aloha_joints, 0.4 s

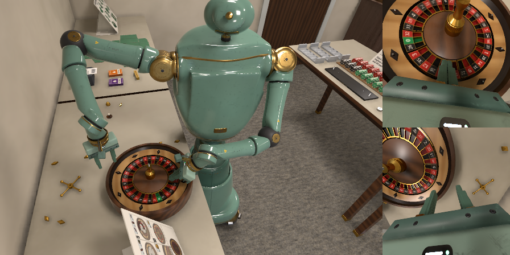R joints 15 112 -40 123 112 -65 12, 285 -478 1002, 0 0 -100, 46 -89 0, 47. L joints 42 -5 -74 83 71 -70 -7, 306 -229 893, -10 -66 -75, -99 15 -1, 0. Torso joints 394. Base. Camera 913 -245 1754, -72 11 -68, 12 99 3
[0.733, -0.094, -1.298, 1.446, 1.234, -1.218, -0.117, 0.00, 0.260, 1.947, -0.695, 2.139, 1.956, -1.127, 0.201, 0.42, 0.394, 0.000, 0.000, 0.000]

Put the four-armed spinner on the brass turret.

[0.733, -0.095, -1.299, 1.446, 1.233, -1.218, -0.116, 0.00, 0.295, 1.907, -0.864, 1.844, 2.052, -1.040, -0.060, 0.42, 0.394, 0.000, 0.000, 0.000]
